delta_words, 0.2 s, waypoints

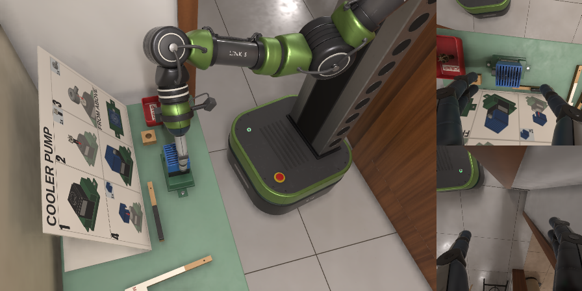R -123 910 960, 0 100 0, -89 0 -46, 126, tips 0 -75 146, 12 74 147, -12 74 147. L -41 698 417, 0 100 -1, 27 -1 -96, 105, tips 0 62 146, 12 -60 147, -12 -60 147. Camera 1624, 7 86 51, 100 -8 0

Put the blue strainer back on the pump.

R right 0 tipaway 0 L right 12 up 25 near 11 tipaway 0 open 10t500506500i500494500m500494500
